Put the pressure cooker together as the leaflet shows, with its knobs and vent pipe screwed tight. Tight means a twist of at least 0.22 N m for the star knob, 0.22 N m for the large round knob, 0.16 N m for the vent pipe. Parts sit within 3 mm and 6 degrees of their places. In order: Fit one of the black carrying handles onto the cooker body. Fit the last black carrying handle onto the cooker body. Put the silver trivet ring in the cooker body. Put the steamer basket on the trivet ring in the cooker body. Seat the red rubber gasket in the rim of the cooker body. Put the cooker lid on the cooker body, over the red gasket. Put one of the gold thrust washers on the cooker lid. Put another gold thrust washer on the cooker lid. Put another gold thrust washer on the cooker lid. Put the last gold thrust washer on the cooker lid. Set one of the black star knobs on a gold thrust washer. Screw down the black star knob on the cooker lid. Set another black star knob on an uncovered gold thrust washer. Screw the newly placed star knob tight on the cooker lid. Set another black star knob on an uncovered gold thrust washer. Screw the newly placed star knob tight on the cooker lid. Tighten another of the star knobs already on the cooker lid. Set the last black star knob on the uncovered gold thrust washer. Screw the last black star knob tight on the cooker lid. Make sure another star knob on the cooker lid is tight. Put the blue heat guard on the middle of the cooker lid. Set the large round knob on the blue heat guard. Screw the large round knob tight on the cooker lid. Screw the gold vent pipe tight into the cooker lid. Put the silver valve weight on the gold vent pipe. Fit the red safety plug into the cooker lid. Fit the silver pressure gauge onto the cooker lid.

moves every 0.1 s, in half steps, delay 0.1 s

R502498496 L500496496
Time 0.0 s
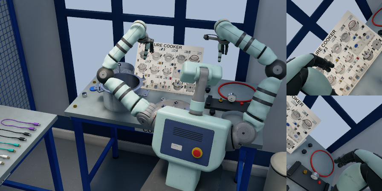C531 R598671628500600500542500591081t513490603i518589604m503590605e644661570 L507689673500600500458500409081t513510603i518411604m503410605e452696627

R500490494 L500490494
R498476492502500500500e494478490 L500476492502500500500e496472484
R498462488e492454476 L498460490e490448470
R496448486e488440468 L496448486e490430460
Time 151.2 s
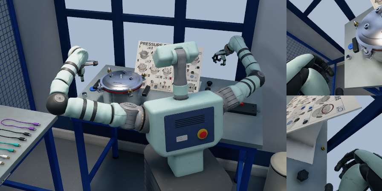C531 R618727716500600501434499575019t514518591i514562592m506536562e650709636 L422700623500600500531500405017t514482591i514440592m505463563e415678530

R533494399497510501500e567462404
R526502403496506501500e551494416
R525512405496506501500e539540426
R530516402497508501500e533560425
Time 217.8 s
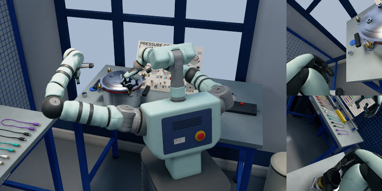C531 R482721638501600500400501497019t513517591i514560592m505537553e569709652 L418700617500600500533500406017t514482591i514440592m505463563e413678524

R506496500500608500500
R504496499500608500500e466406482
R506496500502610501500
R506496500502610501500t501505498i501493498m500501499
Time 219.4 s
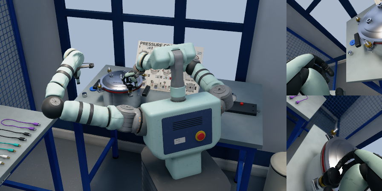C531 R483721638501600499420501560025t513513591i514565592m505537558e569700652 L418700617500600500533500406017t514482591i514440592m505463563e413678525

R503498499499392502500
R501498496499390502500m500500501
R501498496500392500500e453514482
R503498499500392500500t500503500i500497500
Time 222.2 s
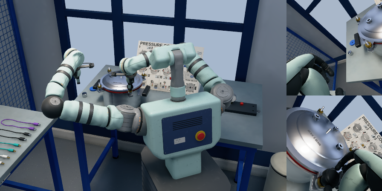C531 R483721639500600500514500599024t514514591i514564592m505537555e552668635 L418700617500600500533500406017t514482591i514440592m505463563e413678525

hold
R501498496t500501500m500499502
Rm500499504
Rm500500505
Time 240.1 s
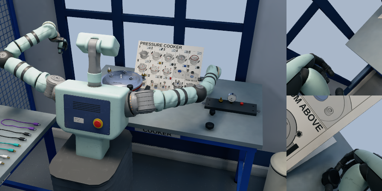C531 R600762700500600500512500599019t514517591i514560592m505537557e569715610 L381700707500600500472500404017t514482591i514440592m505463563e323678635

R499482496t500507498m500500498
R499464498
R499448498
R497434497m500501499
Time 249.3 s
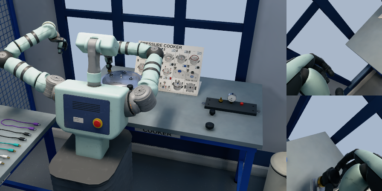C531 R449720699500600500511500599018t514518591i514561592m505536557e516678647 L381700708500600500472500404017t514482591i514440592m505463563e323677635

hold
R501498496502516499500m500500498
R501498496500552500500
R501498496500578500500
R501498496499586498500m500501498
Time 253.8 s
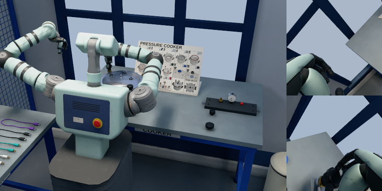C531 R448720699499600500520500598018t514518590i514561591m505537554e514685649 L380700708500600500472500404017t514482591i514440592m505463563e323677635

R503496495501568498500e430470495
R503496495502526499500e475520507
R503496497502518499500t500504499i500494499
R503498497502554499500t500501500i500499500
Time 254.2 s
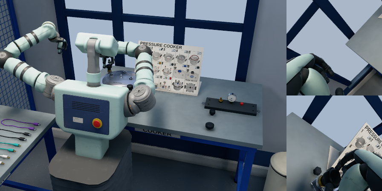C531 R448720699500600500565500576019t514518590i514561591m505538553e502678648 L380700708500600500472500404017t514482591i514440592m505463563e323677635

R503496495502578499500t500499500i500501500
R501494496502550499500i500502500
R503496497502502499500t500498500i500502500e493492496
R506498498500450500500t500498500i500501500e545496504
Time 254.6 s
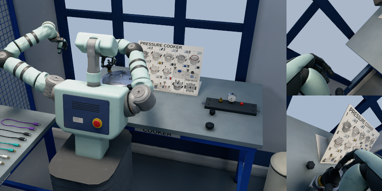C531 R448720699500600500588500547020t514517590i514563591m505538553e489672645 L380700707500600500472500404017t514482591i514440592m505463563e323677635

R505496496500410500500i500501500
R503496497500394500500
R501496498501394502500t499499500m500499504
R499496498501394502500m500500505e589596514
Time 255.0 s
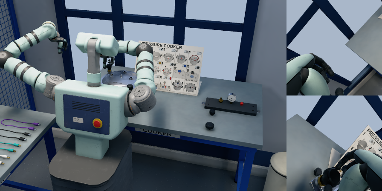C531 R449720699501600500550500586023t514515590i514564591m505538553e505676648 L381700707500600500472500404017t514482591i514440592m505463563e323678635

R500498500501394502500m500500505
R502498499501396502500m500500504
R503498497501394502500m500499504
R503498497500394500500
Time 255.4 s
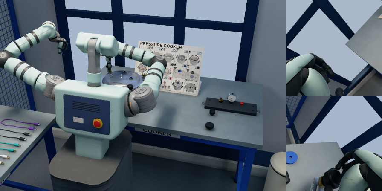C531 R448720699500600500473500596024t514514590i514565591m505537559e522695649 L381700708500600500472500404017t514482591i514440592m505463563e323678635

R502498499501394502500m500500502
R500498500501394502500e473546506
R499498498501394502500
R501498498500394500500
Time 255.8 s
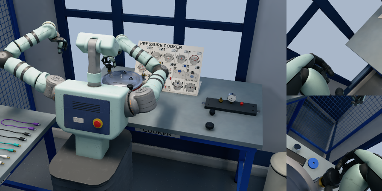C531 R448720699500600500412500547024t513514590i514565591m505537562e522707649 L381700708500600500472500404017t514482591i514440592m505463563e323677635

R501496498500394500500t500503500i500496500
R501496496500394500500t500504500i500495500
R500498494502408499500i500495500
R501496496502448499500t500499500i500499500
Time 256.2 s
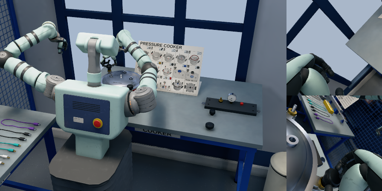C531 R448720699499600499405499467021t514516590i514562591m505537562e506702652 L381700708500600500472500404017t514482591i514440592m505463563e323677635

R501496496t499502499i500498499m500500499
Rt499506499i501495498m500500497
hold
R501498496501514498500t500506498i501494498m500500497
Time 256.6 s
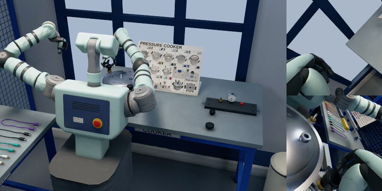C531 R448720699499600499415499447020t514516590i514560591m505537561e498697652 L381700708500600500472500404017t514482591i514440592m505463563e323677635

R501498496501554498500t499503499i500497499m500500497
R503496497500590500500t500502500i500499500
R503496497501604502500t500503499i500498500m500500497e588546489
R503498497501606502500t500504499i500496499
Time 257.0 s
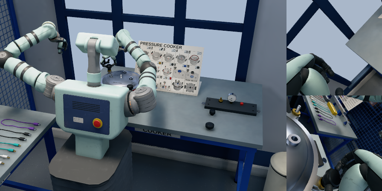C531 R448720699500600500402500482020t514517591i514561591m505537557e510703652 L381700708500600500472500404017t514482591i514440592m505463563e323677635

R501498498501606502500i501495498m500500498
R501498498501606502500t500505498i501494498m500500498
R503496497501606502500t501506498i501494498e524466495
R503496497500606500500m500501498
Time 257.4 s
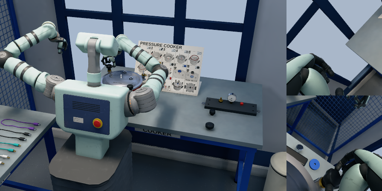C531 R448720699500600500419500559019t513517590i514561591m505537554e524704649 L380700708500600500472500404017t514482591i514440592m505463563e323677635

R503496497500606500500i501493498
R503496497500606500500t501505499
R503496497502606499500
R503496497501606498500
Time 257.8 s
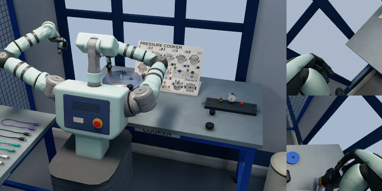C531 R448721699499600500477500597019t513518590i514562591m505538552e521690649 L380700708500600500472500404017t514482591i514440592m505463563e323678635

R503496497499606498500
R505496496501594498500e408446491
R505494494501554498500e446490499
Re484524509
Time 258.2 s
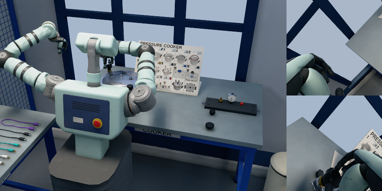C531 R448721699500600500559500580019t514518590i514561591m505538552e503674647 L380700708500600500472500404017t514482591i514440592m505463563e323677635

R505496496500526500500t500503499i500496499
R505498494500566500500t499500500i500500499
R501496496499570498500t499500500i500502500
R501494496502538499500t499498500i500502500
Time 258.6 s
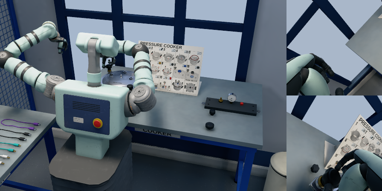C531 R449721699500600500581500559020t515517590i515561591m505538552e494673646 L381700708500600500472500404017t514482591i514440592m505463563e323678635

R503494497502486499500t500497500i500502500
R506496498500434500500e565508510
R503498497498404501500
R501498496500394500500i499500500m500499504
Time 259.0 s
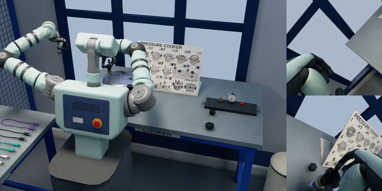C531 R449721699500600500577499564024t514514590i514564591m505538552e496672646 L381700708500600500472500404017t514482591i514440592m505463563e323678635

R499496498500392500500t499500500m500498506e597588518
R499496498500394500500i499500501m500499507
R502498499501396502500
R502498499501394502500m500500503e551596498
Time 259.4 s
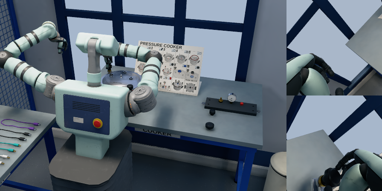C531 R448720699501600500507500600024t513514590i513564591m505536558e517687649 L381700708500600500472500404017t514482591i514440592m505463563e323677635

R504498499500392500500
R503498497500394500500m500500502
R501498498499394502500
R499498498499394502500e465538508
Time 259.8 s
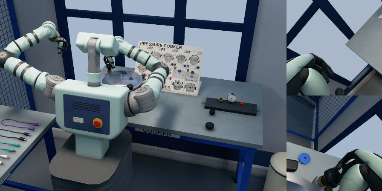C531 R449720699501600500432500574024t513514590i513564592m505536561e524704649 L381700708500600500472500404017t514482591i514440592m505463563e323677635

R499498498500394500500
R501498498500394500500
R501498498500394500500t501505500i501495500
R501498496500394500500
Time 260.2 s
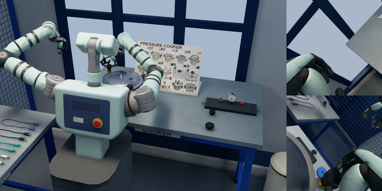C531 R448720699500600499400500502024t513514590i513564592m505536562e514707651 L381700708500600500472500404017t514482591i514440592m505463563e323677635

R500496494502418501500i501495500
R500496494502462499500t499498500i500498499
R503496495501516498500t499502499i500496498m500500499
R503496497501568496500t499506498i501494497m500500497
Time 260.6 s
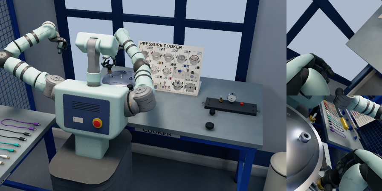C531 R448721699498600499415498447020t514516591i514561592m505536562e498698652 L380700708500600500472500404017t514482591i514440592m505463563e323677635

R506496498499598498500t500508498i501494498
R503496497500606500500t501508498i501492498m500500497e584542488
R503496497502606501500m500500497
R503496497502606501500
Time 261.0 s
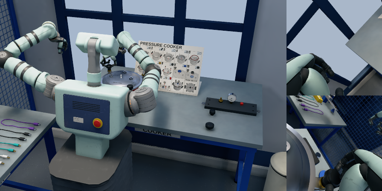C531 R448721699501600499400501508018t513517590i514560591m505536559e515707651 L381700708500600500472500404017t514482591i514440592m505463563e323677635

R503498497501608502500m500500497
R503498497501608502500e517462495
R503498497500608500500
R503496495502606499500t501507498m500500498
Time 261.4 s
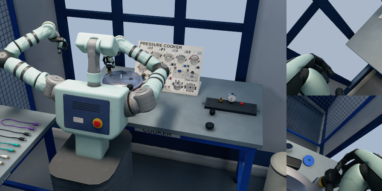C531 R448721699500600500437500577018t513518590i514560592m505537556e525702649 L380700708500600500472500404017t514482591i514440592m505463563e323677635

R503496495502606499500
R503496495502608499500
R503496495502608499500m500501499
R503496495502608499500
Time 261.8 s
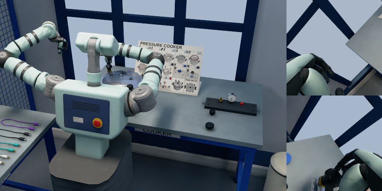C531 R448721699500600499512501599018t514518590i514561592m505537554e516685649 L380700708500600500472500404017t514482591i514440592m505463563e323677635

R503496495502582499500e421456492
R503496495502540499500e461504503
R503496495502514499500t500506499i501492498e488524508
R503496495501538498500t500502499i501496499
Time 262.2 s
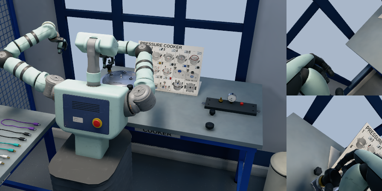C531 R448721699500600500564500577018t514518590i514561592m505537553e502676648 L380700708500600500472500404017t514482591i514440592m505463563e323677635

R503496495501576498500t500499500i500501500
R501494496502564499500
R501494498504528499500t499498500i499502500
Rt499497500i499502500
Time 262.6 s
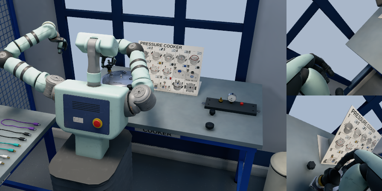C531 R448721699500600500588500547020t514517591i514563592m505538553e489672645 L380700707500600500472500404017t514482591i514440592m505463563e323677635

R505496496
Rm500500501
Rm500499505
R501496498500484500500m500500505
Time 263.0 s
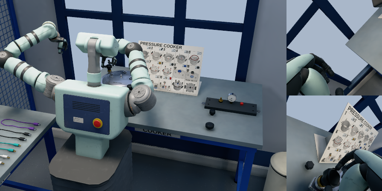C531 R449721699501600500590499544024t513514591i513564592m505538553e488671645 L381700708500600500472500404017t514482591i514440592m505463563e323677635

R501498498498442501500m500500505e558512513
R503500497499408502500m500500505
R503498497501396502500
R503496497501394502500
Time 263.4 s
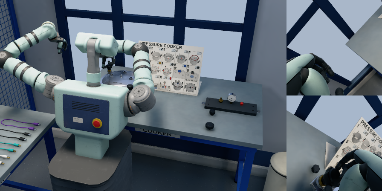C531 R448721699501600500573500569024t513514590i513565592m505537559e500674647 L380700708500600500472500404017t514482591i514440592m505463563e323677635

R501496498500394500500e584598511
R499498498500394500500
R499498498501394502500
R502498499501396502500e536586494
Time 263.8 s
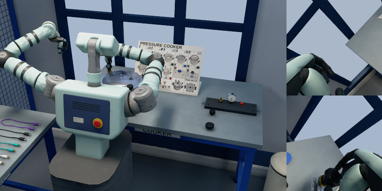C531 R448720699501600500490500599024t513514590i513565592m505537562e519693650 L381700708500600500472500404017t514482591i514440592m505463563e323677635

R504498499499394502500
R501500498498394501500
R499500498500394500500
R501498498501394502500e451518512
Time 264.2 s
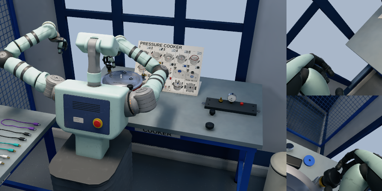C531 R448721699500600500421500562024t513514590i513565592m505537562e523707649 L381700708500600500472500404017t514482591i514440592m505463563e323677635

R501498498501394502500
R501498496500394500500t501504500i501495500
R501496496500396500500
R499496496502412499500t500504500i500495500
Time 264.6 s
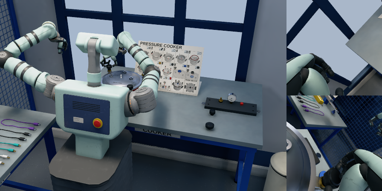C531 R448721699499600499401499485023t514515591i513563592m505537562e510706652 L381700708500600500472500404017t514482591i514440592m505463563e323677635

R501496496502452499500t499499500i500499499
R503496495501502498500t499502499i501497498
R503496495501558496500t499506498i501494497m500500497
R503498497501594498500i501494498
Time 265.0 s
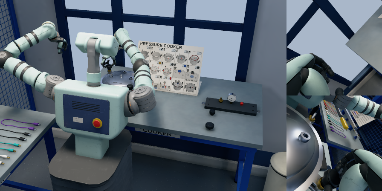C531 R448721699498600499415498448021t514515591i514561592m505537562e499699652 L380700708500600500472500404017t514482591i514440592m505463563e323677635

R505496496502606499500t501507498i501493498e587548490
R503496497501608502500t501506499m500500497
R503496497501606502500
R503496495501606502500m500500497
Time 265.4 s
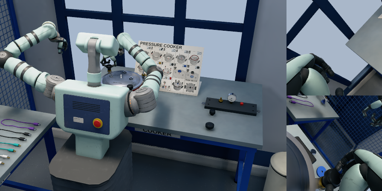C531 R448721699500600500403500524019t513517590i514560591m505537558e518708650 L381700708500600500472500404017t514482591i514440592m505463563e323677635

R503498495501606502500e524466495
R503498495502606499500m500500498
R503496495502608499500
R503496495502608499500m500500498
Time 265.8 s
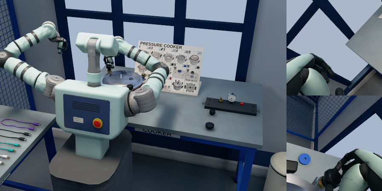C531 R448721699500600500450500586019t513518591i514561591m505537555e524701649 L381700708500600500472500404017t514482591i514440592m505463563e323677635

R503496495500608500500
R503496495502606499500
R503496495502606499500
R503496495502592499500e412448492
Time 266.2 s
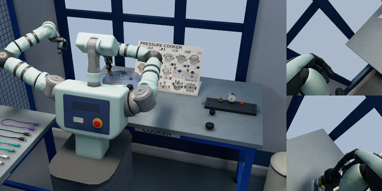C531 R448721699500600499528501596019t514518591i514561591m505537553e512682649 L380700708500600500472500404017t514482591i514440592m505463563e323677635

R503494495503550497500e450494500
Rt501505499m500501499e481520507
R503496495502530499500t500502499i500496499
R503498495500572500500t499500500i500501500m500499500
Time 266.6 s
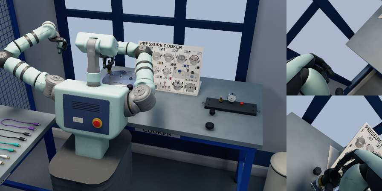C531 R449721699500600500565500576019t514518591i514561591m505537553e502678648 L380700708500600500472500404017t514482591i514440592m505463563e323677635

R501496496502570499500t499499500m500499501
R501494498502534499500t499498500i500502500
R504496499502482499500t500497500i500502500e513500502
R505498496500430500500
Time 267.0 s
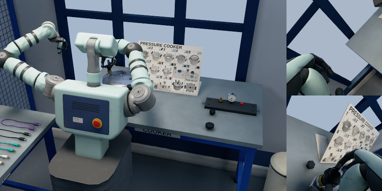C531 R448721699500600500589500545021t514516591i514563592m505537553e489672645 L380700707500600500472500404017t514482591i514440592m505463563e323677635

R505496494500400500500
R503496497501394502500i499501500m500500504
R500496500501394502500m500500505
R498498501500394500500t499500500
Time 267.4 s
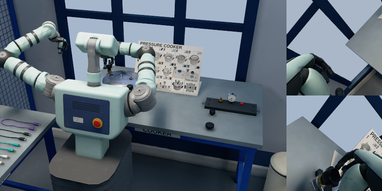C531 R449721699500600500544500590024t514514591i514564592m505537555e508680649 L381700707500600500472500404017t514482591i514440592m505463563e323677635

R499498498500394500500m500500504e559604504
R501496498501394502500
R504498499501394502500m500500503
R504496499501394502500
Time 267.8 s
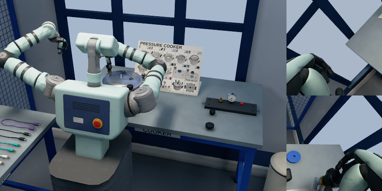C531 R448721699501600500465501594024t513514591i513565591m505536560e522700650 L380700708500600500472500404017t514482591i514440592m505463563e323678635

R501498498501394502500
R501498498501394502500
R499498498500394500500e445510510
R499498498500396500500i500499500
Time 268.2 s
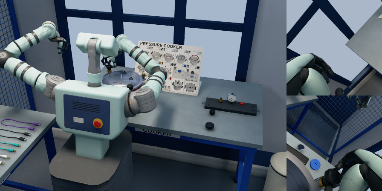C531 R449721699500600500408500539024t513514591i513565591m505536562e520709650 L381700708500600500472500404017t514482591i514440592m505463563e323678635

R501498496500396500500t501505500i501495500
R501496496500394500500
R501496496502422499500i501495500
R500496494502466499500t499499499i500498499
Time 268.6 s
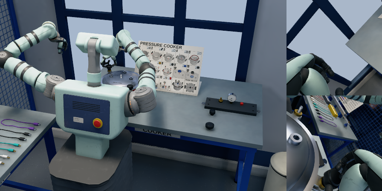C531 R448721699499600499408499460020t514517591i514562592m505537562e502702652 L381700708500600500472500404017t514482591i514440592m505463563e323677635

Rt498503499i500496499m500500499
Rt499507498i501494498m500500497
Rt500508498i501494498
Rt500509498i501492498m500500497
